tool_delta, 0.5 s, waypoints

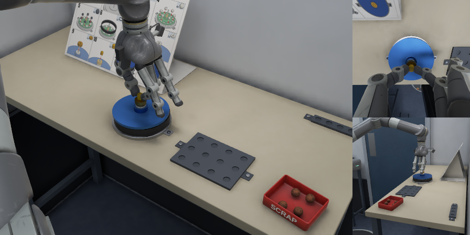R -96 603 884, 0 100 0, 78 0 -63, 10, tips 0 -17 175, 30 104 173, 0 16 177, -30 94 176. Camera 701, 0 61 79, 100 0 0

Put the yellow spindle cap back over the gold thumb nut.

R500500498500500500490t500501500i500501500m500499500r500500500
